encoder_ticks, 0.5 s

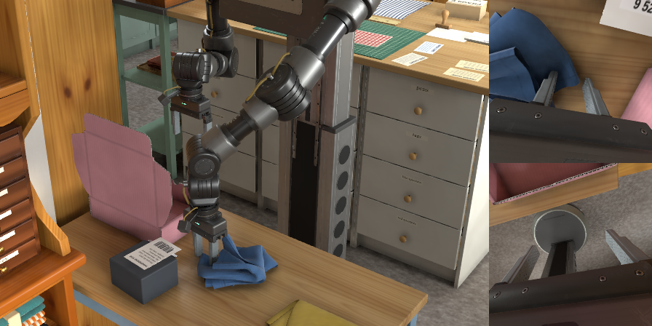R joints -14 6 -24 128 -1 -113 26, 273 -160 167, 0 0 -100, 0 -100 0, 110. L joints 58 2 -109 41 -53 -8 128, 523 119 18, 0 0 -100, -8 -100 0, 43. Torso joints 931. Base. Camera 1638 1184 1109, -67 -57 -47, -64 77 0
1886,2116,1770,3509,2032,762,2348,110,2704,2069,809,2518,1441,1958,3500,43,931,0,0,2048

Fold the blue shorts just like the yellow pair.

1886,2116,1770,3509,2032,761,2348,110,2703,2071,811,2521,1443,1959,3499,36,931,0,0,2048
